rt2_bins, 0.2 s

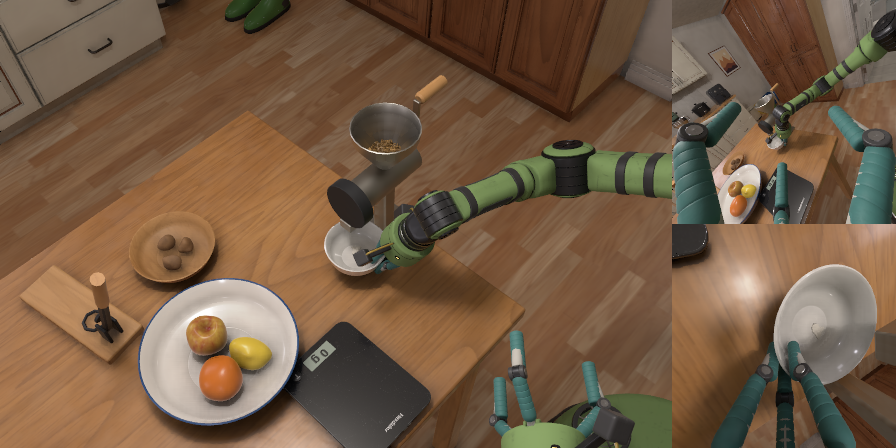R 625 -293 45, 39 -21 -90, 78 -43 44, 12. L 475 85 416, -10 -99 -7, -99 10 -3, 102. Camera 663 406 1100, 3 -60 -80, -100 0 -5

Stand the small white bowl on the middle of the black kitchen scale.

0 128 128 128 128 128 128 255 128 128 128 128 128 128 0
